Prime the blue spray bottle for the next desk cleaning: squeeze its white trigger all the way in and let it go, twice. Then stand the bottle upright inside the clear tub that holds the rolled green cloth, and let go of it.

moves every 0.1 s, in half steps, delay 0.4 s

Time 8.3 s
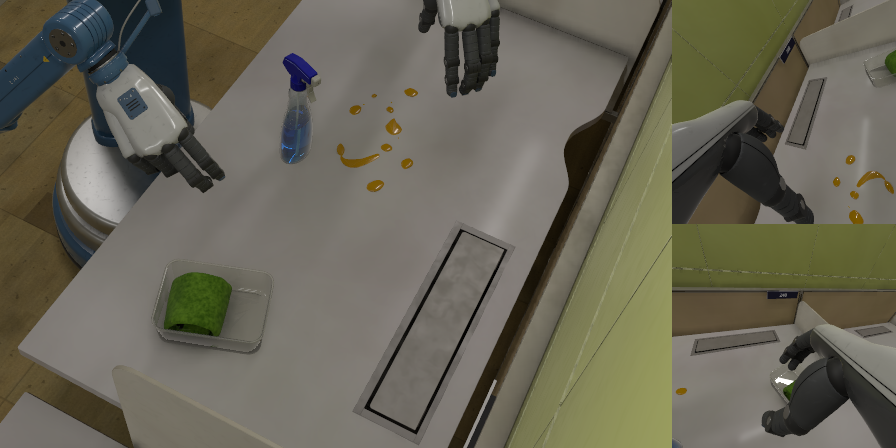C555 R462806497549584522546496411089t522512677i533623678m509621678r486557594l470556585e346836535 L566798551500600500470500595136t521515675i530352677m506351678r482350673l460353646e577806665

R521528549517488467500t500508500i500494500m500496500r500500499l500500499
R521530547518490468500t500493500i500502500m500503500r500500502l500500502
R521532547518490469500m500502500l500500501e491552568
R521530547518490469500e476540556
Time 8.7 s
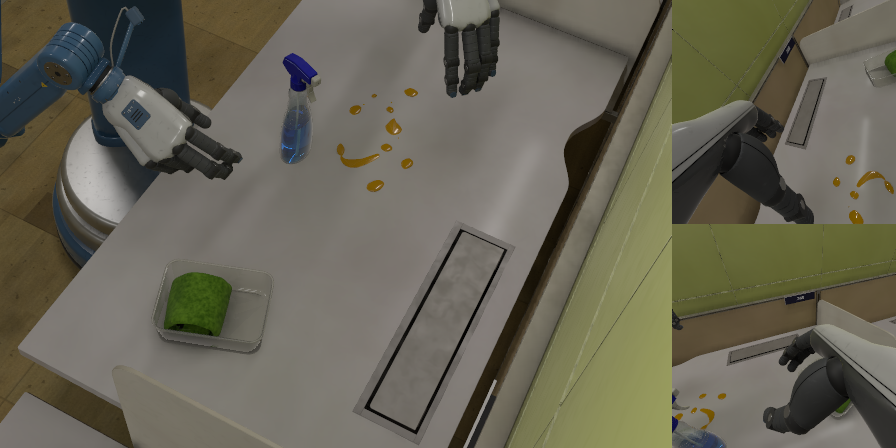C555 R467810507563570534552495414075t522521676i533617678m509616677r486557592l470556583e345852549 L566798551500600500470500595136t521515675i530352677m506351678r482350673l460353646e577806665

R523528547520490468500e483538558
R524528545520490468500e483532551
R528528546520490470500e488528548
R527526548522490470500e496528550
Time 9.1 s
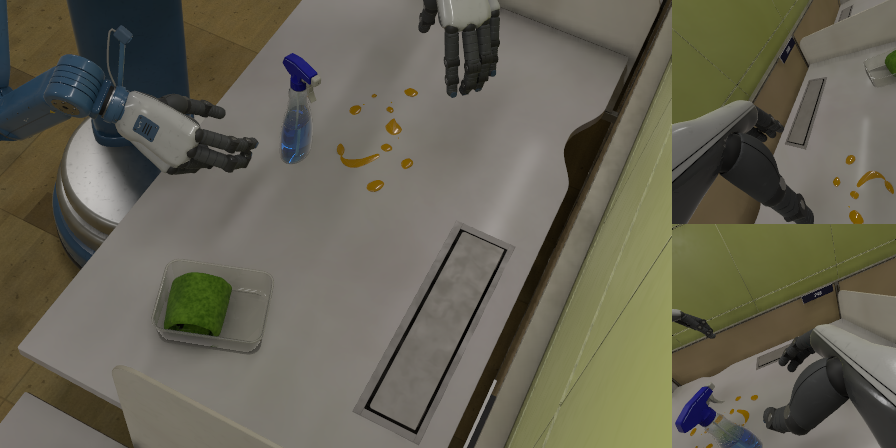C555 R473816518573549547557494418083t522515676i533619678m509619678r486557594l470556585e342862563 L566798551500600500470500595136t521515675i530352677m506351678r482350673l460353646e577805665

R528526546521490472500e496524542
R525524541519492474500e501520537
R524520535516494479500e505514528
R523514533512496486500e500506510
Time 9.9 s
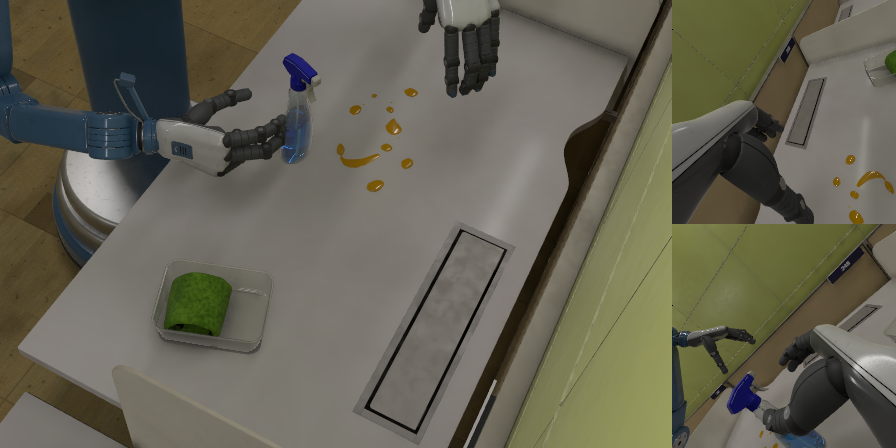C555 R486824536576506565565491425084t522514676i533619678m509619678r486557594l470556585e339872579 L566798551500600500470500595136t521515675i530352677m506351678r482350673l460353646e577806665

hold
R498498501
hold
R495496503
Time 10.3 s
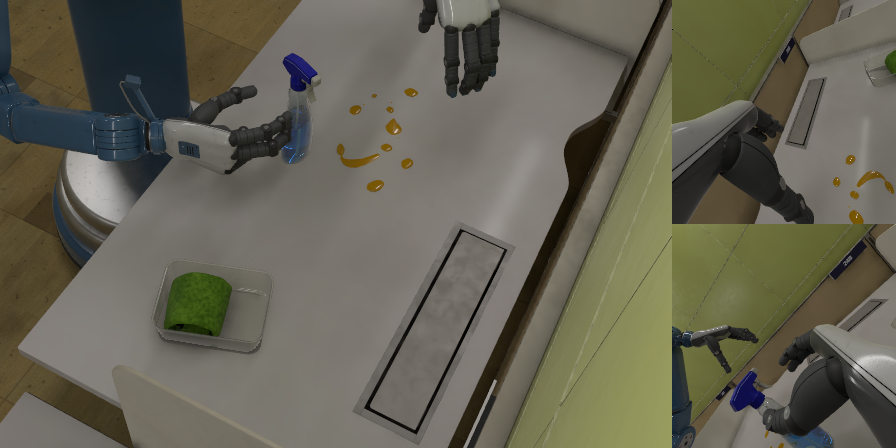C555 R487824538576505565565491425084t522514676i533619678m509619678r486557594l470556585e338872579 L566798551500600500470500595136t521515675i530352677m506351678r482350673l460353646e577806665

hold
hold
R499498504
R509496513
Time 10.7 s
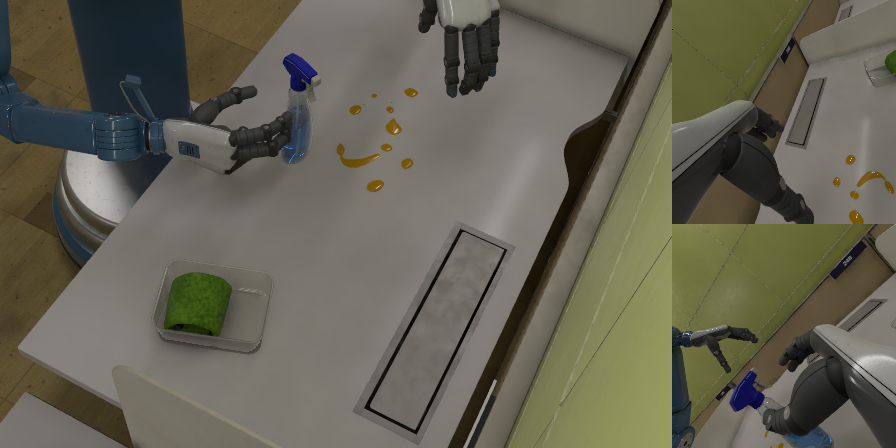C555 R487824538576505565565491425084t522514676i533619678m509619678r486557594l470556585e338872579 L566798551500600500470500595136t521515675i530352677m506351678r482350673l460353646e577806665

R521494524
R532494535e513494489
R539496541500498500500e506488477
R536498536e515492483
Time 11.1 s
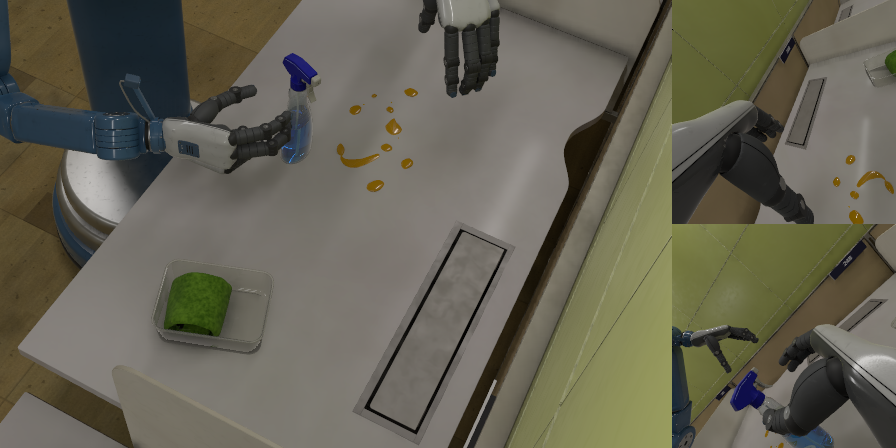C555 R487824539576505565565492425084t522514676i533619678m509619678r486557594l470556585e339872579 L566798551500600500470500595136t521515675i530352677m506351678r482350673l460353646e577806665

R532498529e522500493
R527496525e514494487
R521496524e502486476
R514498518e500490482
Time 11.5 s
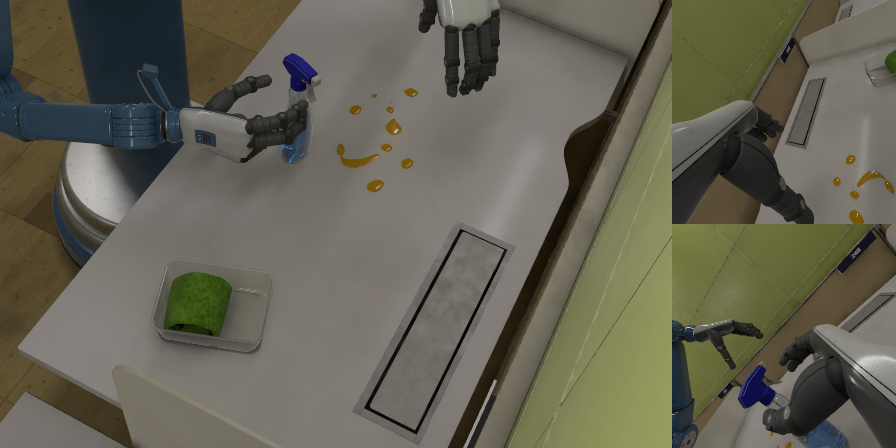C555 R495824546575505566566492425084t522514676i533619678m509619678r486557594l470556585e341871577 L566798551500600500470500595136t521515675i530352677m506351678r482350673l460353646e577805665

R509498513e508498492
R504498507
hold
hold
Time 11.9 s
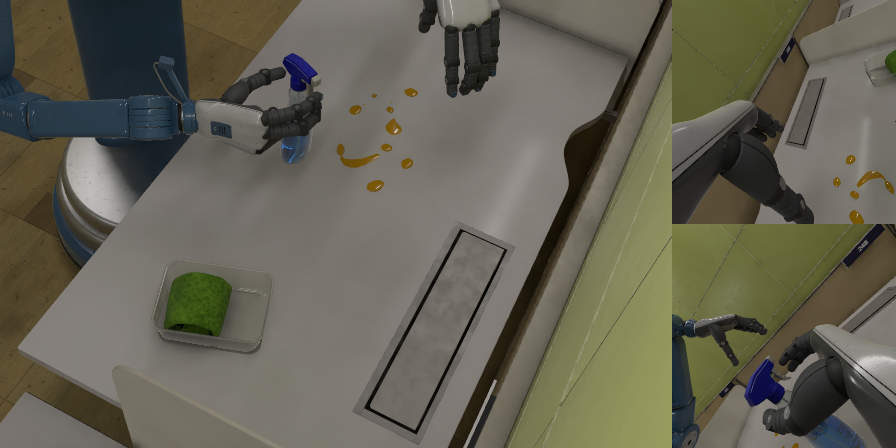C555 R501823551575505566566492425084t522514676i533619678m509619678r486557594l470556585e342869574 L566798551500600500470500595136t521515675i530352677m506351678r482350673l460353646e577805665

hold
R497498503t500505500i500497500m500497500
R497498505t500508500i500493500m500493500
R495498505500502500500t500511500i500490500m500490500
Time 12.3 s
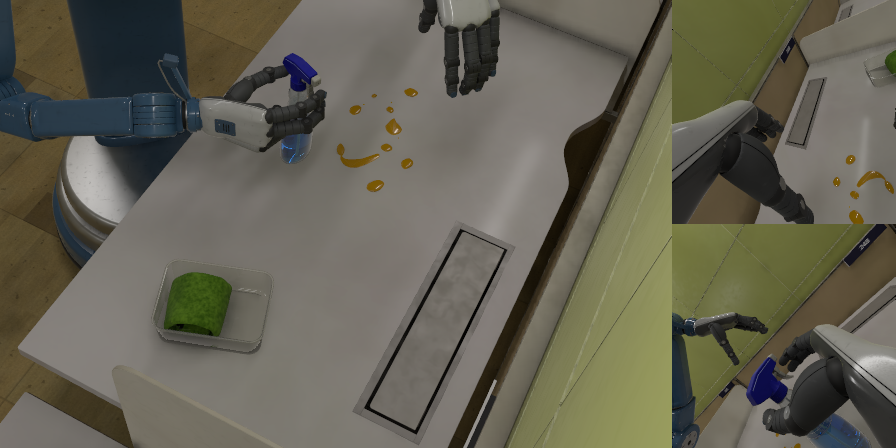C555 R502823551575505566566492425084t522514676i533619678m509619678r486557594l470556585e343870574 L566798551500600500470500595136t521515675i530352677m506351678r482350673l460353646e577806665

Rt500511500i500489500m500489500
Rt500510500i500489500m500489500
R497498503t500509500i500489500m500501500
Rt500497500i500489500
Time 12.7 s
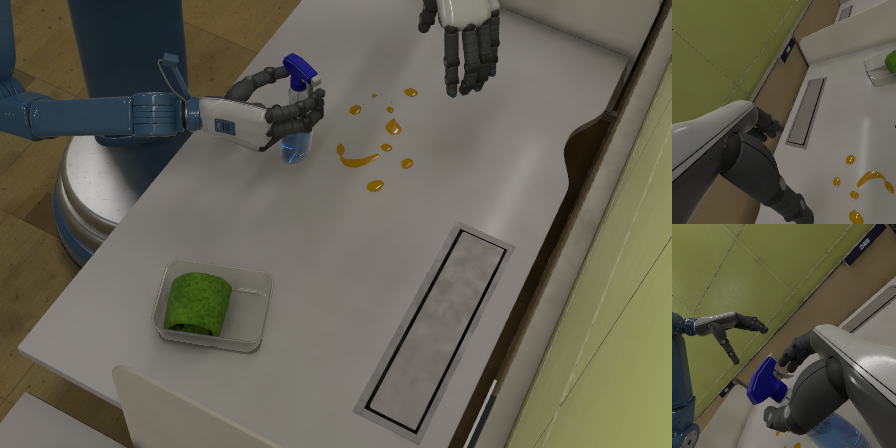C555 R502824552576505565565492425066t522523676i533611678m509611678r486557594l470556585e342870575 L566798551500600500470500595136t521515675i530352677m506351678r482350673l460353646e577806665

R495500505i500489500
R495498505t500505499i500497499m500494499r500500499l500500499
R494498507t501523496i499496498m500487498r500501496l501500497
Rt502536492i498491497m500483496r500500496l501501496
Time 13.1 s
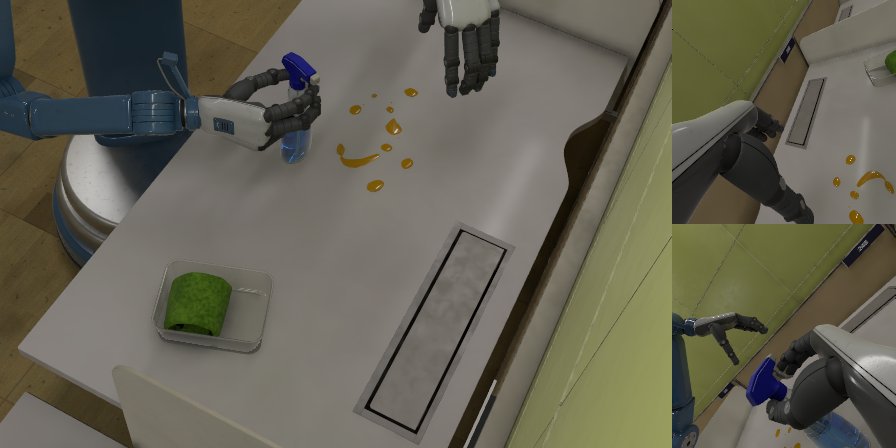C555 R501824552576505565565492425055t522529677i534600678m509610678r486557594l470556585e342870575 L566798551500600500470500595136t521515675i530352677m506351678r482350673l460353646e577806665

R495498505499500498500t502533491i498486496m500485496r500500496l501501496
Rt501529492i498480495m500487496r500500496l501501496
Ri498478495m499490498r500500496
R498496501500500500500r500501496l500501497
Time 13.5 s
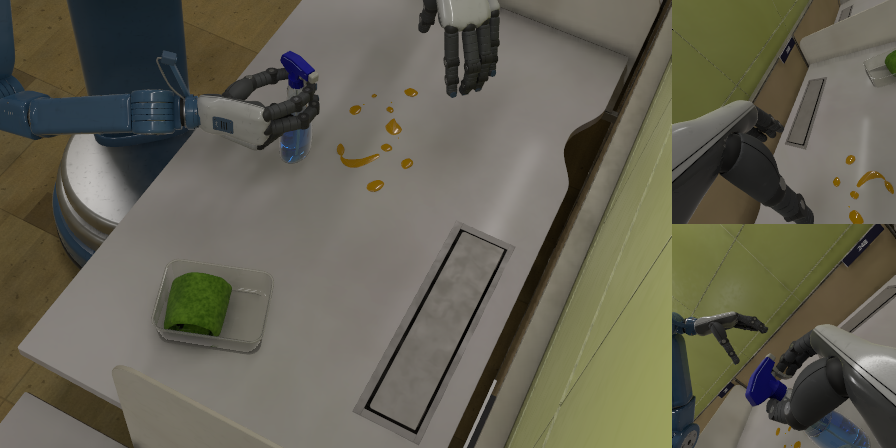C555 R501824553576505565565492425043t523536676i533599678m509601677r486557591l470556582e342870575 L566798551500600500470500595136t521515675i530352677m506351678r482350673l460353646e577806665

R498496501t502527492r500501496l500501497
Rr499501496l500501497
Rt502521494i499485496m500494498
Rt500507498i500495499m500498499r500500501l500500501
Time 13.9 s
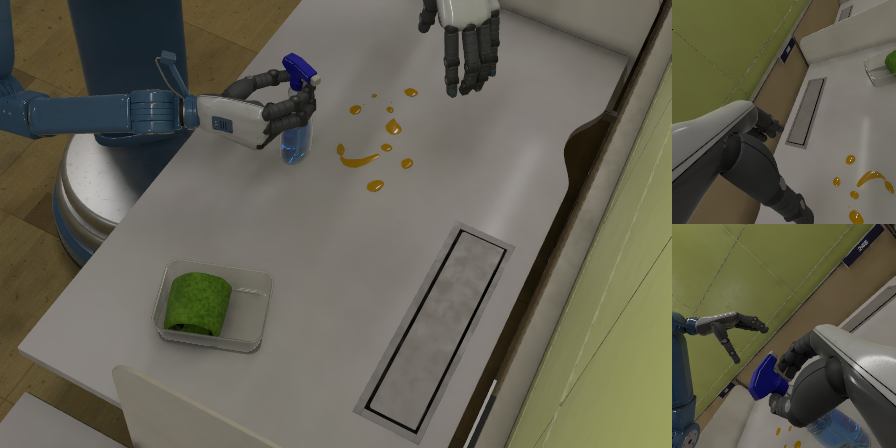C555 R501824553576505565565492425037t522538675i533597678m509596676r486557586l470557578e341871576 L566798551500600500470500595136t521515675i530352677m506351678r482350673l460353646e577806665

R498498500t500499500i500501500m500501500r501500503
R500498498
Rt500502500i500501500m500499500r500500501
R500498498t500503499i500501500m500497499
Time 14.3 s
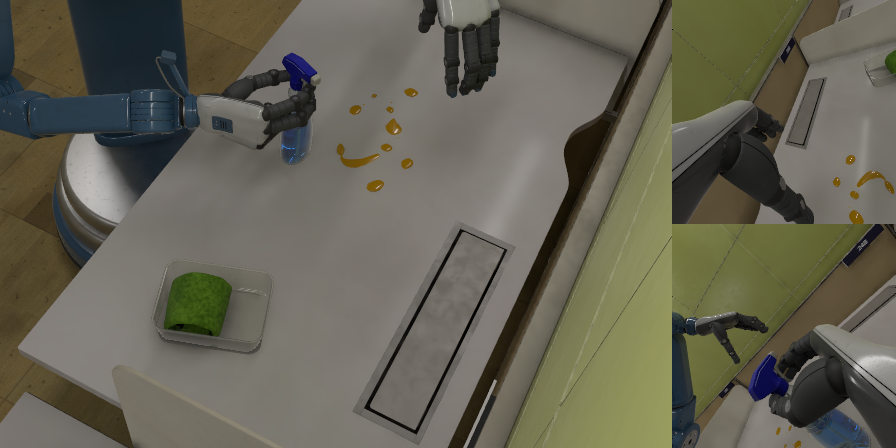C555 R501824553576505565565492425038t522537676i533597678m509596677r486558583l469558575e341871576 L566798551500600500470500595136t521515675i530352677m506351678r482350673l460353646e577806665

R502498499t500502499i500503500m500499499
R502498499t499498499i500508499m500503499r500499503l500499502
R502498499t499494499i500510499m500507499r500498504l501497504
R500498498t499489500i501510500m500510499r500498504l501498505
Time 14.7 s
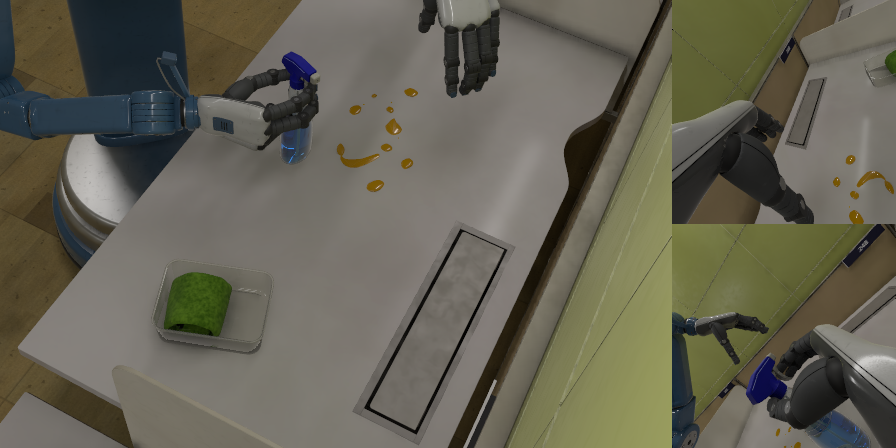C555 R501824552576505565565491425048t522531676i533599679m509602678r487558585l469558577e342870575 L566798551500600500470500595136t521515675i530352677m506351678r482350673l460353646e577806665

R500498498t499485500i501510500m499513499r499500503l501499505
Rt500490501m500510500r499500503l500500503
Rt500496501m500503501l500500502
Rm500498501r500501502
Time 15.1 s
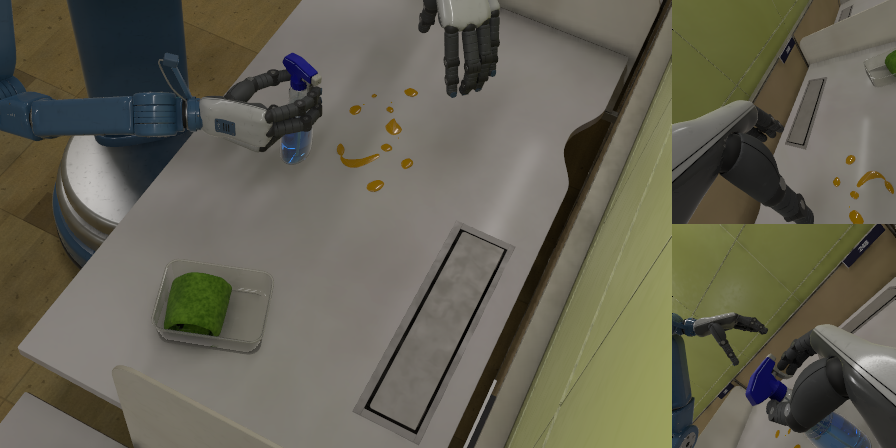C555 R502824551576505565565491425068t521522676i533611678m509613677r487556589l470555581e343870575 L566798551500600500470500595136t521515675i530352677m506351678r482350673l460353646e577806665

Rt500501500m500497501r500501502l500500501
Rt500503500i500498500m500499500
R496498501t500507500i500494500m500497500
R494500500t500509500i500491500m500494500
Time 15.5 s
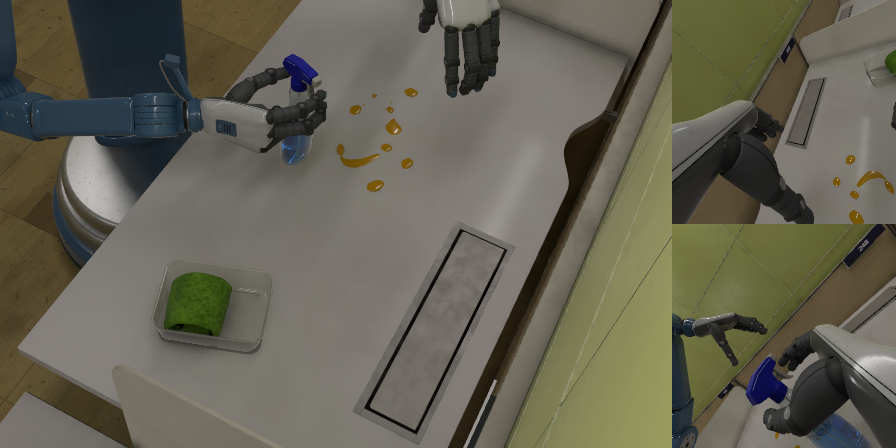C555 R503824551576505565565491425081t521515677i534616678m509619678r486556592l470556584e343870574 L566798551500600500470500595136t521515675i530352677m506351678r482350673l460353646e577806665

R492500500500498500500t500511500i500490500m500490500
R491500502t500510500i500490500m500489500
R493498502t500510500i500489500m500489500
Rt500509500i500489500m500502500
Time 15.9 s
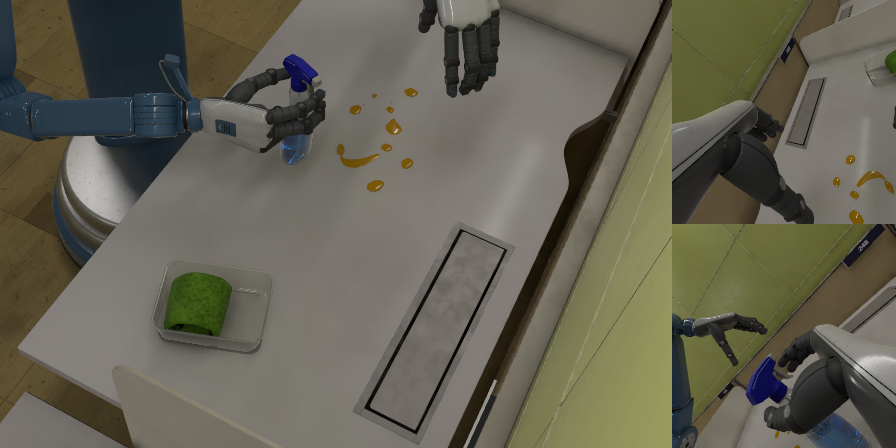C555 R502824551576505565565491425070t521521677i534611678m509615678r486557593l469556584e343870574 L566798551500600500470500595136t521515675i530352677m506351678r482350673l460353646e577806665

R495498505t500497499i500489500
R493498504t501511498i499496499m500493498r500500499l501500499
R493498504t502525494i498491497m500485497r500500496l501501496
R495500505t503537490i497488495m499482495
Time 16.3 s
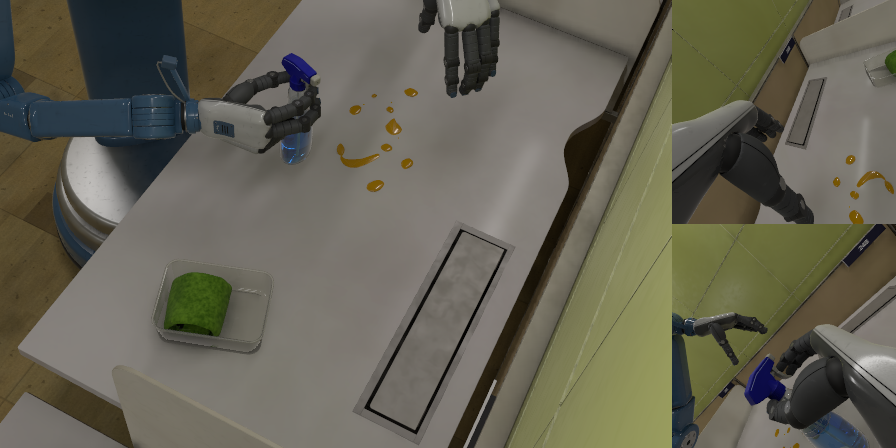C555 R501824551575505566566491425052t521529677i534599678m509607679r486557593l469556584e342870574 L566798551500600500470500595136t521515675i530352677m506351678r482350673l460353646e577806665

R495498505t503531491i498485495m499487496r500500496l501501496
Rt503528492i498480495m500489497r500500496l501501497
Ri498479495m500491498r500501496l501501497
R498498501m500491498r500501496l500501497
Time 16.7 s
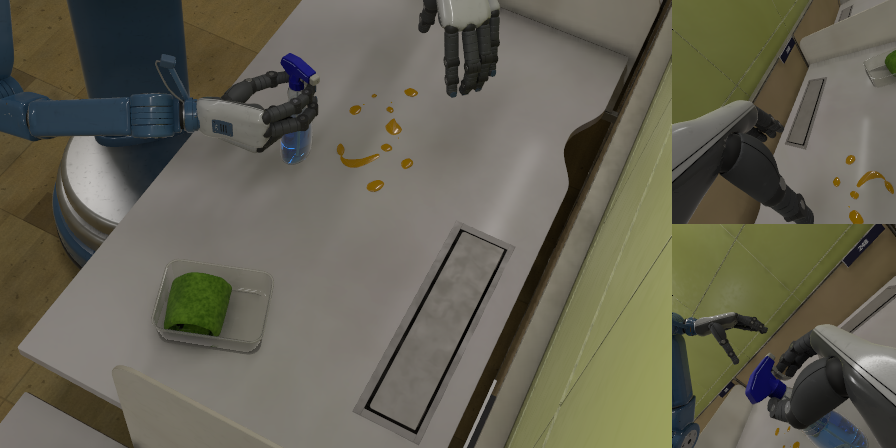C555 R501824552575505566566492425040t521538675i534598678m509599676r486557590l470556581e341870575 L566798551500600500470500595136t521515675i530352677m506351678r482350673l460353646e577806665

Rt503528492r500501496l500500497
Rr500501496l500501497
Rt502522494i498485496m500494498
Rt501507498i499495499m500498499r500500501l500500501
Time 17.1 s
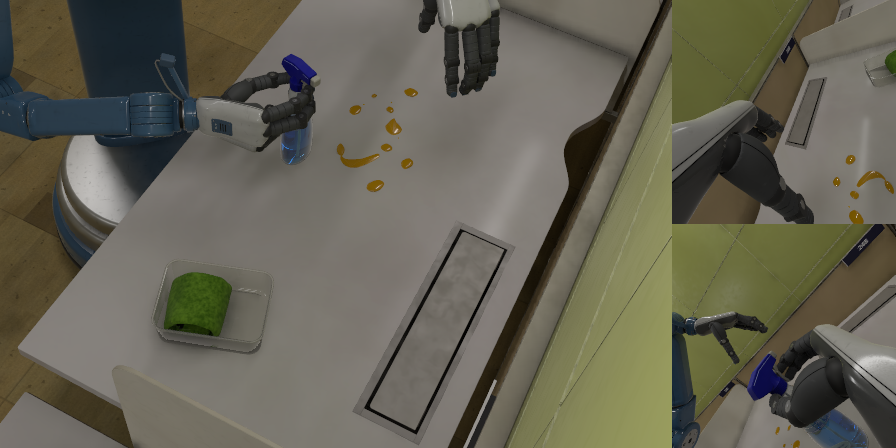C555 R500824552575505566566492425037t521538675i534597677m509596676r486557586l470558577e341870575 L566798551500600500470500595136t521515675i530352677m506351678r482350673l460353646e577806665

R498498500t500499500i500501500m500501500r500499503
R500496498
R500496498t500501500r500500501
R500498498t500503499i500501500m500497499
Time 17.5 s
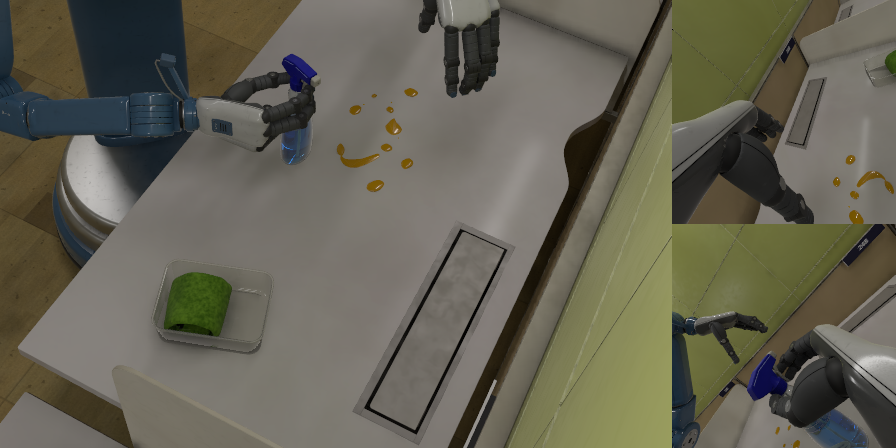C555 R500824552575505566566492425038t521538676i533597678m509596676r486558582l470558575e341870575 L566798551500600500470500595136t521515675i530352677m506351678r482350673l460353646e577806665

R500498498t500502499i500503500m500499499
R500496498t500498499i500507500m500503499r500500503l500500502
R500496498t500493500i500510500m499507500r499501505l500500503
R500498498t500489500i500511500m499511500r499500506l500500504
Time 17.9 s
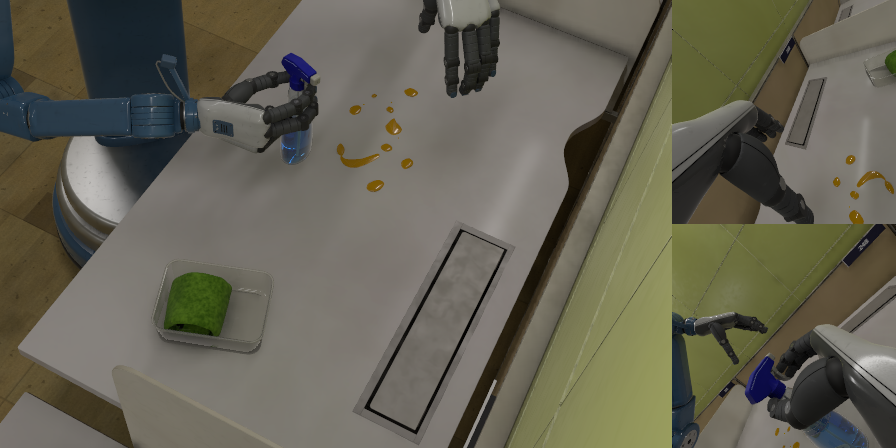C555 R501824551575505566566491425048t521531676i534599678m509602677r486557585l469558576e342870574 L566798551500600500470500595136t521515675i530352677m506351678r482350673l460353646e577806665

R500498498t500486500i500511500m499514500r500500505
R500498500t500489500i500509500m500512500r500500503l500500502
R500498500t500495500i500506500m500504500r500500503l500499502
R500508500500500502500m500499500
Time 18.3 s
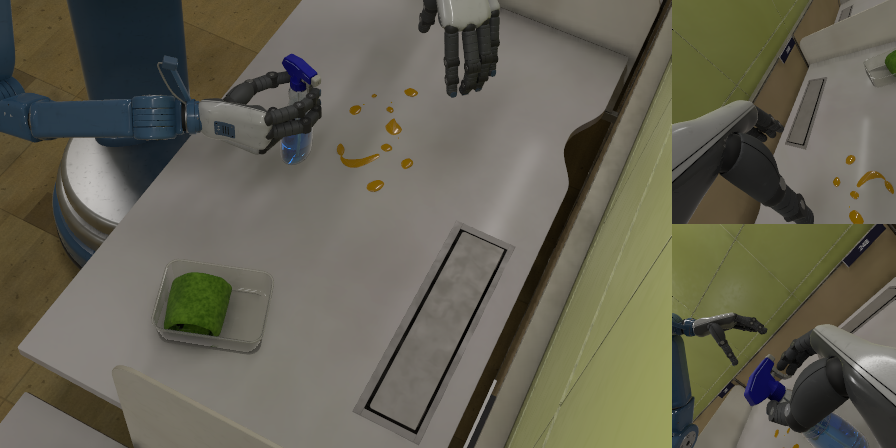C555 R502824550575505566566491425065t521524676i534609678m509611677r486558589l469558579e342869574 L566798551500600500470500595136t521515675i530352677m506351678r482350673l460353646e577806665

R500520502499500506500
R498532501499500512500l501499501
R498536500500502518500l501499501
R498534500500502518500l501499501
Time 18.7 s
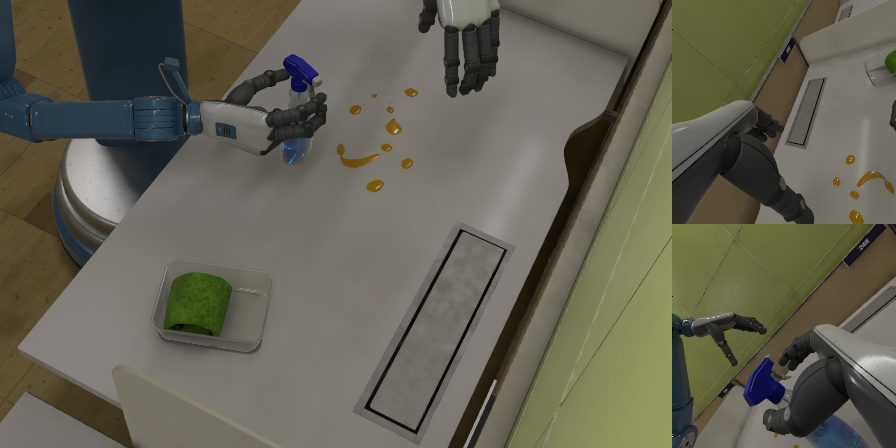C555 R503826550575506566566492425084t521514676i534618678m509620677r486557594l469557582e343869573 L566798551500600500470500595136t521515675i530352677m506351678r482350673l460353646e577806665

R497530503500500518500l501499501
R498526508498500516500
R498518510499502512500
R498508508
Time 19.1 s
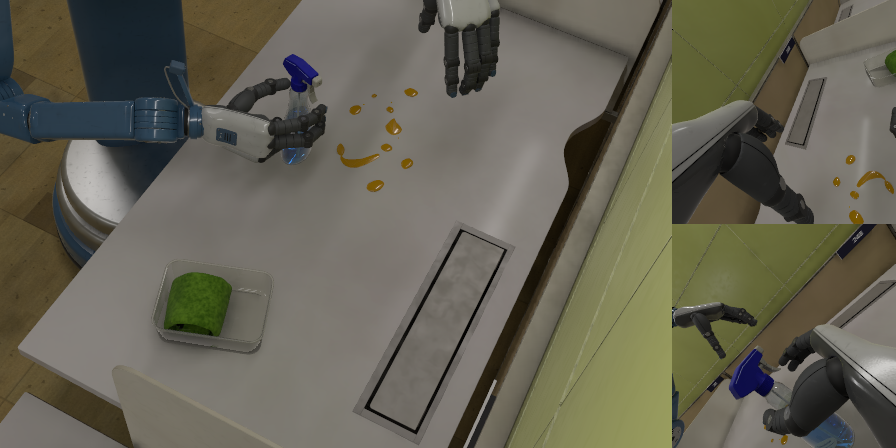C555 R503833550575514565566499425084t521514676i534618678m509620677r486557594l470556583e342869572 L566798551500600500470500595136t521515675i530352677m506351678r482350673l460353646e577806665

hold
R497496503498498501500
hold
R498498501500500500500
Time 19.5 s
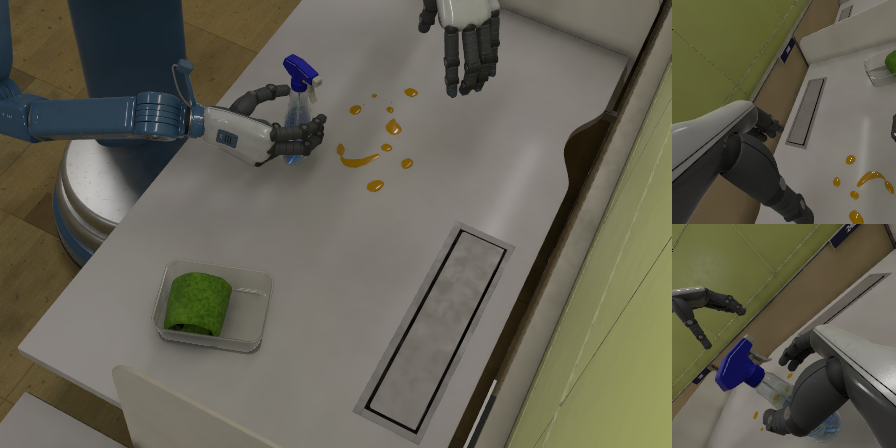C555 R503838551574520564565505424084t521514676i534618678m509620677r486557594l470555584e341868572 L566798551500600500470500595136t521515675i530352677m506351678r482350673l460353646e577806665

Rt500503500i500498500m500499500
R495498505t500506500i500494500m500495500
R492496506t500509500i500491500m500492500
R492496508t500511500i500490500m500490500
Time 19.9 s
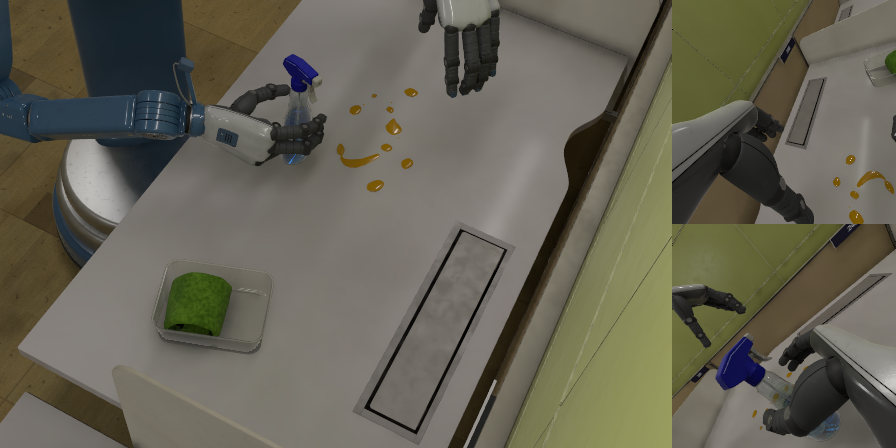C555 R503838551573521565565505425084t521514676i534618678m509620677r486557594l470555584e341868571 L566798551500600500470500595136t521515675i530352677m506351678r482350673l460353646e577806665

R492496508500498500500t500511500i500490500m500489500
R492498508t500509500i500489500m500489500
R494496507t500509500i500489500m500489500
R494496507t500508500i500489500m501489500
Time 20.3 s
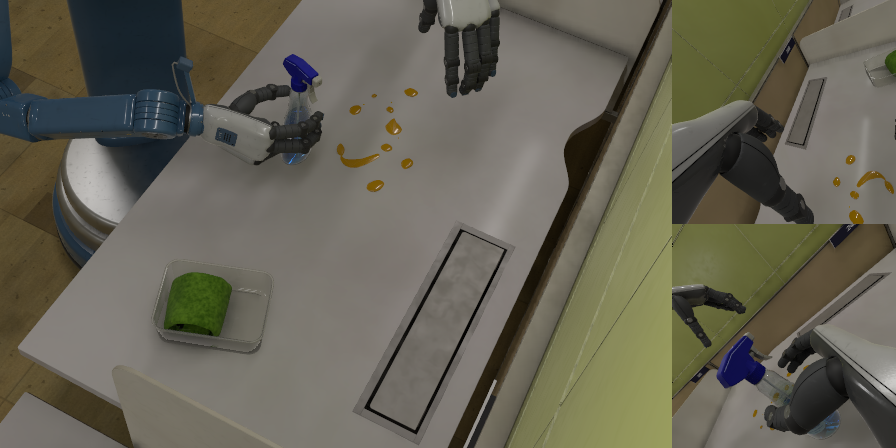C555 R502838552573521565565505424067t521523676i534610678m508612677r486557594l470555584e341868572 L566798551500600500470500595136t521515675i530352677m506351678r482350673l460353646e577806665

Rt500509500i500489500m501489500
R495498503t500509500i500489500m500489500
R497498503t500505500i500495500m500503500
Rt500500499i500499500m499499500
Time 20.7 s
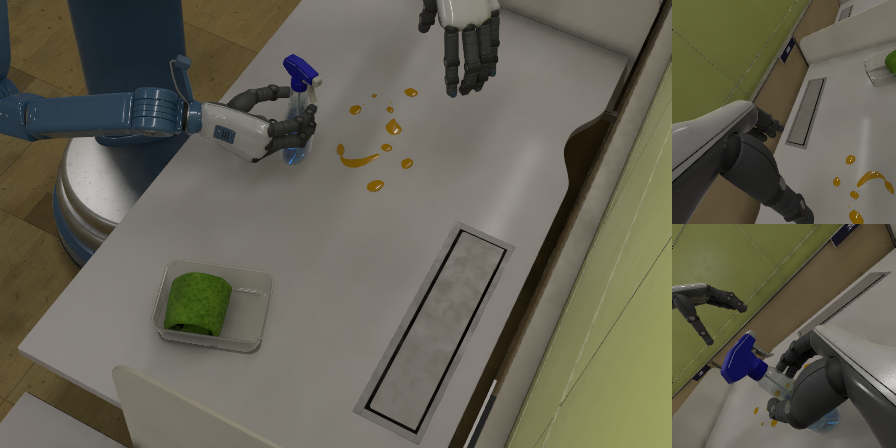C555 R501838553573521565566505425041t522534676i534596678m509598677r486557594l470555584e340869572 L566798551500600500470500595136t521515675i530352677m506351678r482350673l460353646e577806665

Rt501512497i499495498m499493497r500500498l500501499
Rt502523493i498488496m499484495r500500496l500500496
Rt503533490i497484495m499482493r500500496l501501496
Rr500500496l501501496
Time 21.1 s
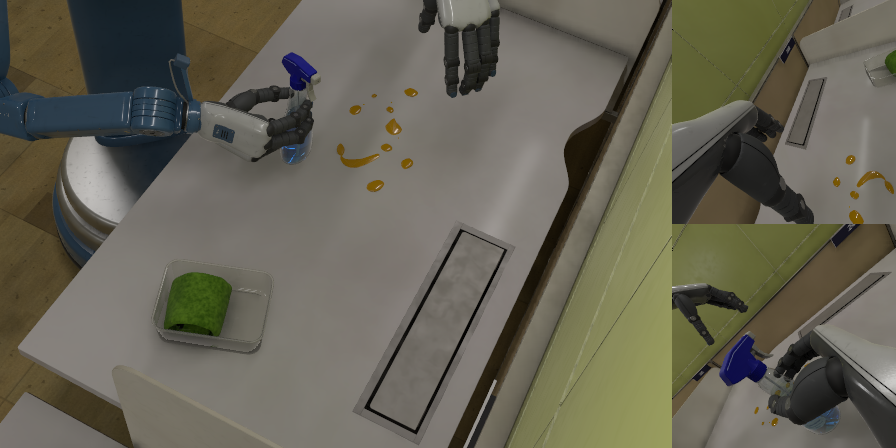C555 R501838554573521565566505425034t522538676i534589678m509595678r486557594l470555584e340869572 L566798551500600500470500595136t521515675i530352677m506351678r482350673l460353646e577806665

Rt502532490i498485495m499483494r500500496l501501496
Rr500500496
Rr500501496l500501497
R498494501r500501496l500501497
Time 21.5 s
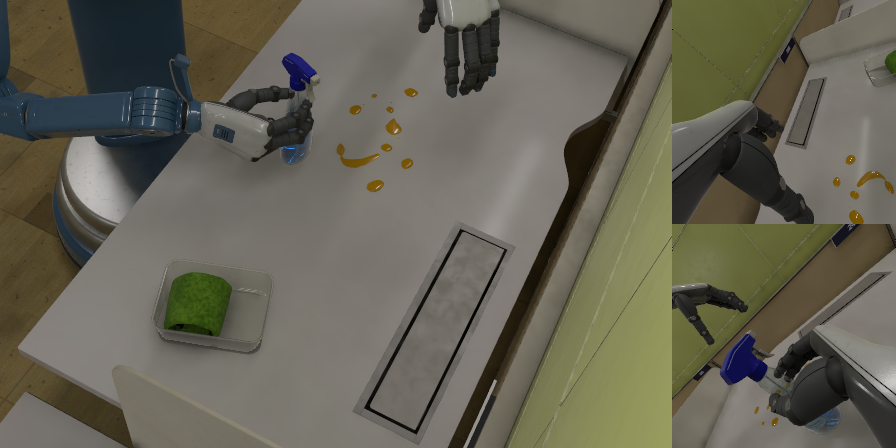C555 R501838554573521565566505425029t522540676i533587678m508593678r486557590l470556580e340869572 L566798551500600500470500595136t521515675i530352677m506351678r482350673l460353646e577806665

R496478499
R496454493r500501496l500501497
R495428480500500498500
R490416467
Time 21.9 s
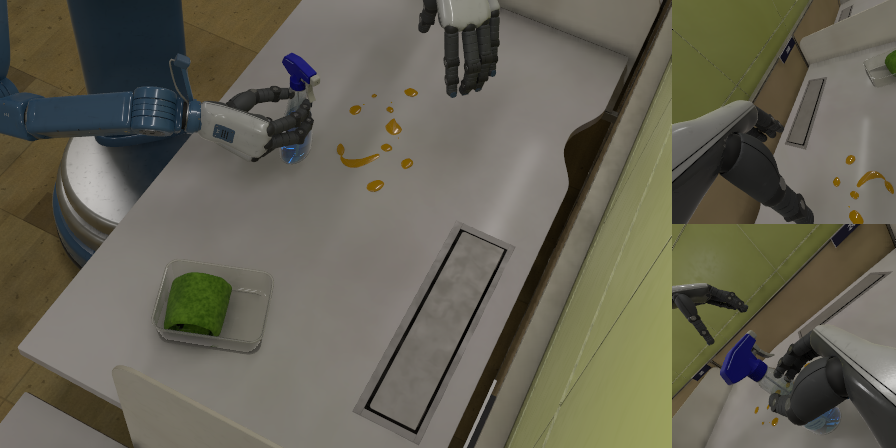C555 R501838554573521565566505425029t522539676i534587678m508593678r486558585l470558576e340868572 L566798551500600500470500595136t521515675i530352677m506351678r482350673l460353646e577806665

R485418447m500483493r499502498l500501499
R479428429500498500500
R477450412
R477470403
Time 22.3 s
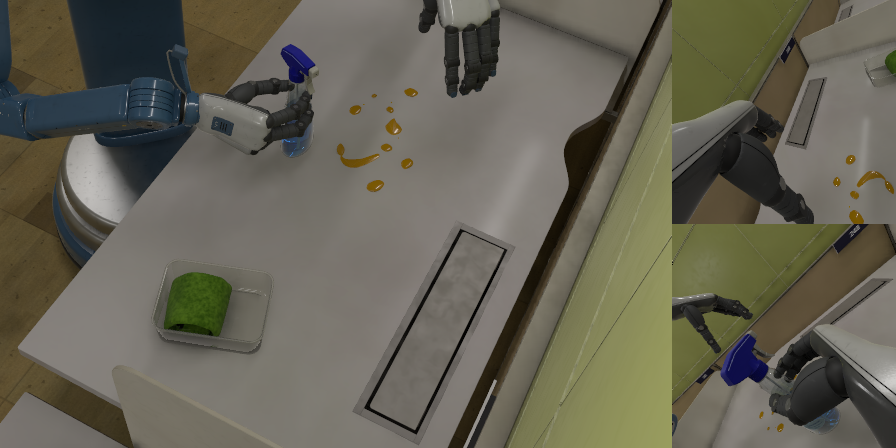C555 R500825549573520565566505425029t521539676i534586678m508593678r486559581l469559573e342865566 L566798551500600500470500595136t521515675i530352677m506351678r482350673l460353646e577806665

R476488399
R473494401
R476496399
R480494398
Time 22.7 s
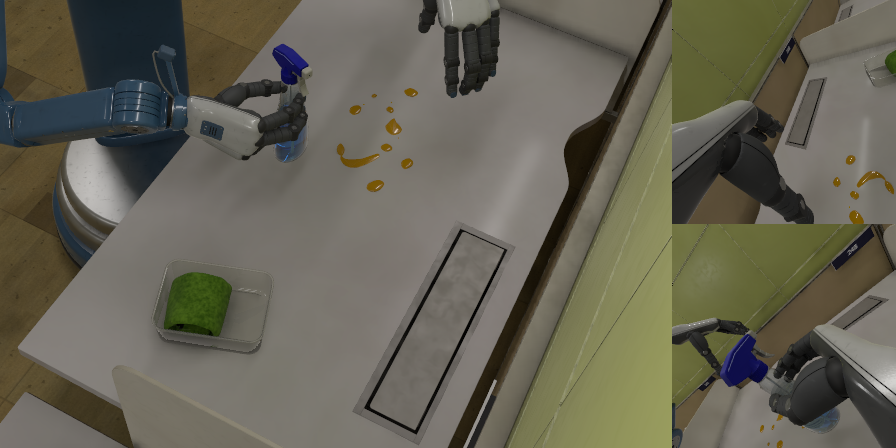C555 R496815529572521566567506426029t521539676i534586678m509593678r486560580l469560572e342856554 L566798551500600500470500595136t521515675i530352677m506351678r482350673l460353646e577806665

R478496398500500500500
R475498401
R471498402
R471496402498502500500
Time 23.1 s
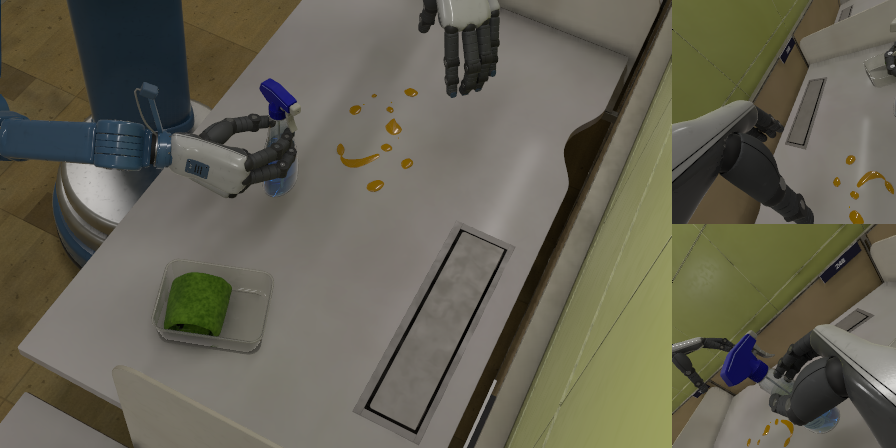C555 R491814506572520567567505426029t521539676i534586678m509592678r486560580l469560572e343850547 L566798551500600500470500595136t521515675i530352677m506351678r482350673l460353646e577806665

R473496401
R477494402
R479494404
R480494408
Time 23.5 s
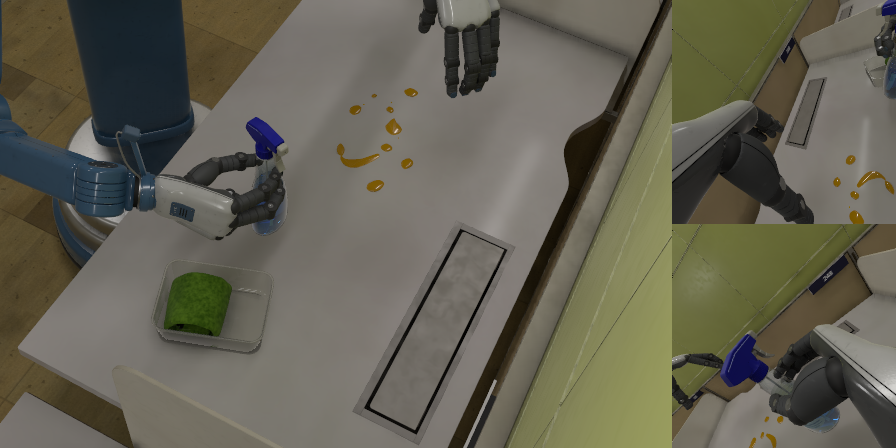C555 R487815487571520567568505427029t521539676i534586678m509593678r486560580l469560572e347843540 L566798551500600500470500595136t521515675i530352677m506351678r482350673l460353646e578806665

R480496417
R483494428500500500500
R485494443
R488496458
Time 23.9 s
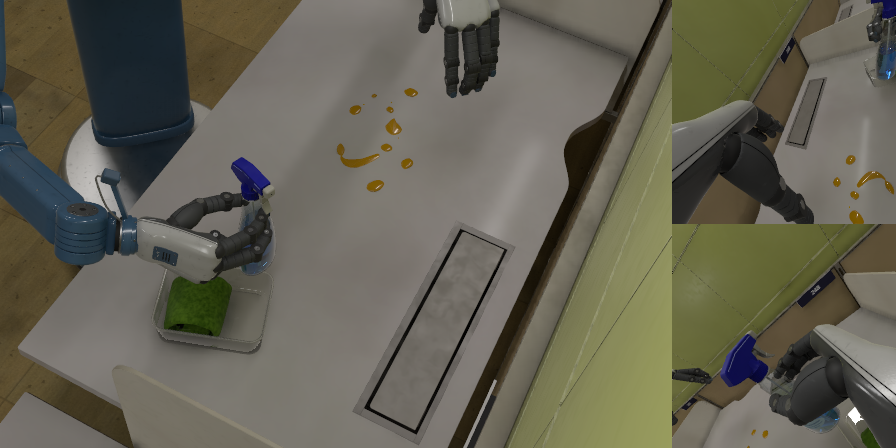C555 R482815466571520567568505427029t521539676i534586678m509592678r486560580l469560572e354833533 L566798551500600500470500595136t521515675i530352677m506351678r482350673l460353646e577806665

R491496479
hold
hold
hold
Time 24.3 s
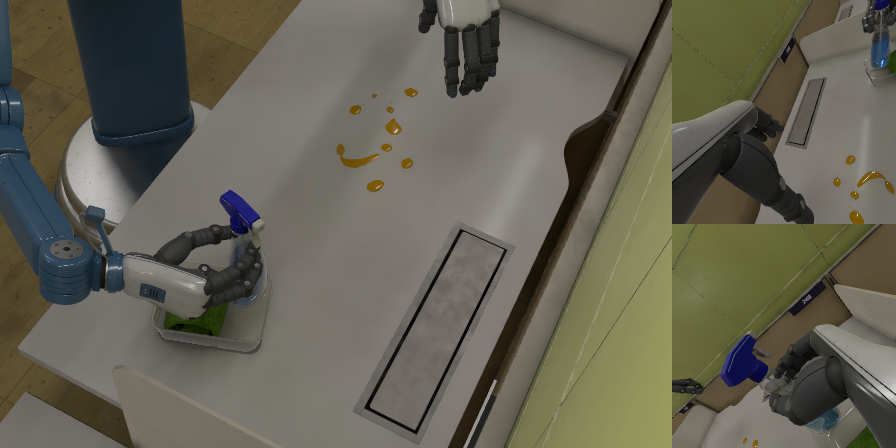C555 R480815452570519568569505428029t521539676i534586678m509592678r486560580l469560572e361823527 L566798551500600500470500595136t521515675i530352677m506351678r482350673l460353646e578805665

R500510500499502504500
R502524499
R502534500501500504500
R500540502500500506500
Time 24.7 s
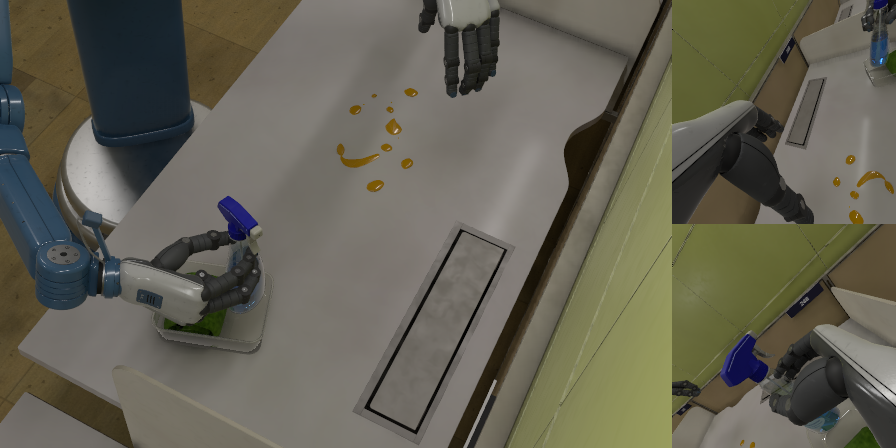C555 R479815452571520568568505427029t521539676i534586678m509592678r486560580l469560572e360822527 L566798551500600500470500595136t521515675i530352677m506351678r482350673l460353646e578805665

R497542503
R495542503
R495540503
R498534501
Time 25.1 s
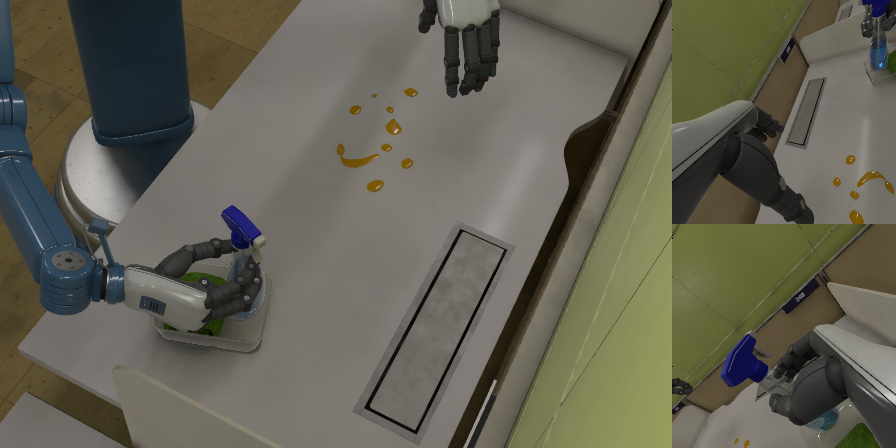C555 R480824451570523567568508427029t521539676i534586677m509592678r486560580l469560572e362823528 L566798551500600500470500595136t521515675i530352677m506351678r482350673l460353646e578805665

R498530501
R497522503
R495516505e510490494
R495510503
